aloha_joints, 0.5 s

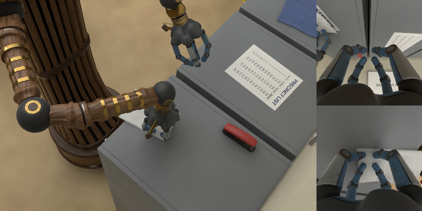R joints 33 90 -97 95 89 -83 -87, 713 -106 18, 0 0 -100, -86 51 0, 35, tips 0 -27 179, 27 0 179, 0 27 179, -27 0 179. L joints 51 109 -93 130 -113 71 -137, 671 159 171, 56 0 -83, -59 71 -39, 28, tips 0 24 179, 24 0 179, 0 -24 179, -24 0 179. Torso joints 703. Camera 1063 -602 1362, -28 37 -89, 76 65 4
[0.882, 1.897, -1.629, 2.275, -1.973, 1.245, -2.386, 0.15, 0.000, 0.024, 0.179, 0.024, 0.000, 0.179, 0.000, -0.024, 0.179, -0.024, 0.000, 0.179, 0.575, 1.563, -1.688, 1.658, 1.549, -1.451, -1.519, 0.18, 0.000, -0.027, 0.179, 0.027, 0.000, 0.179, 0.000, 0.027, 0.179, -0.027, 0.000, 0.179, 0.703]

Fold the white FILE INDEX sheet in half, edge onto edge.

[0.882, 1.897, -1.629, 2.274, -1.972, 1.244, -2.388, 0.15, 0.000, 0.024, 0.179, 0.024, 0.000, 0.179, 0.000, -0.024, 0.179, -0.023, 0.000, 0.179, 0.570, 1.550, -1.685, 1.674, 1.532, -1.451, -1.781, 0.18, 0.000, -0.028, 0.179, 0.027, 0.000, 0.179, 0.000, 0.027, 0.179, -0.027, 0.000, 0.179, 0.703]
